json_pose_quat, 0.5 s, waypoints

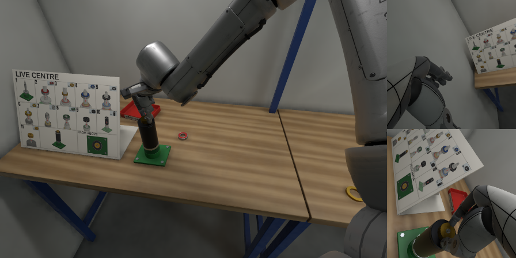R 636 -49 187, 0 -2 -100, 95 31 -1, 12, tips 15 31 134, 16 71 135, 7 48 68, -11 47 60. L 461 522 501, 0 0 -100, -100 0 0, 104, tips 9 10 133, 25 -112 135, 7 -113 135, -11 -113 131. Base. Head -20 41. Camera 134 -29 559, 70 -26 -67, -34 -94 0
{"right": {"position": [0.636, -0.049, 0.187], "rotation": [0.004, 0.586, 0.810, -0.008], "gripper": 0.012, "thumb": [0.015, 0.031, 0.134], "index": [0.016, 0.071, 0.135], "middle": [0.007, 0.048, 0.068], "ring": [-0.011, 0.047, 0.060]}, "left": {"position": [0.461, 0.522, 0.501], "rotation": [0.001, 0.707, -0.707, 0.000], "gripper": 0.104, "thumb": [0.009, 0.010, 0.133], "index": [0.025, -0.112, 0.135], "middle": [0.007, -0.113, 0.135], "ring": [-0.011, -0.113, 0.131]}, "base": [0.000, 0.000, 0.000], "head": [-0.351, 0.724]}

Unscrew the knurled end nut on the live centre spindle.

{"right": {"position": [0.635, -0.045, 0.188], "rotation": [0.000, 0.237, 0.971, 0.002], "gripper": 0.000, "thumb": [0.019, 0.070, 0.117], "index": [0.023, 0.033, 0.117], "ring": [-0.011, 0.046, 0.061]}, "left": {"position": [0.460, 0.524, 0.500], "rotation": [0.000, 0.707, -0.707, 0.000]}, "base": [0.000, 0.000, 0.001]}
